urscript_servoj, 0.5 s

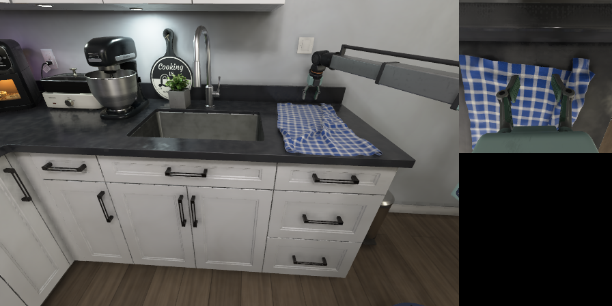R joints -24 93 245 245 -5 -80 22, 968 395 973, 24 1 -97, 5 -100 0, 60. Torso joints 656. Base. Camera -341 804 1314, 87 5 -50, 6 -100 1
servoj([-0.4260, 1.6207, 0.245, 0.245, -0.0884, -1.3988, 0.3853])
rq_move(96)
set_torso([0.656])
set_base([0.000, 0.000, 0.0000])

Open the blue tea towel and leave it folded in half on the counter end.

servoj([-0.3394, 1.6539, 0.225, 0.225, -0.0592, -1.4851, 0.3336])
rq_move(123)
